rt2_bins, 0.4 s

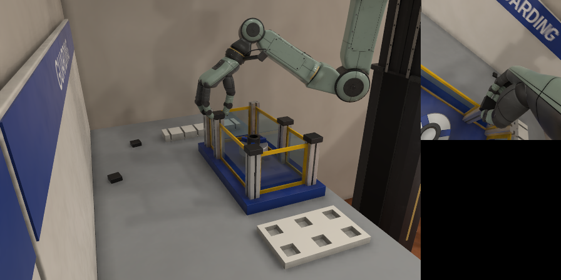R 504 -78 192, 0 0 -100, 99 12 0, 31, tips 20 29 149, 27 79 150, 5 79 150, -16 73 145. Base. Camera 742 873 532, -20 -89 -41, -97 23 -4

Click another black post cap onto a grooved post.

0 127 127 125 128 128 128 218 128 128 128 128 128 128 128 128 128 128 128 128 128 128 128
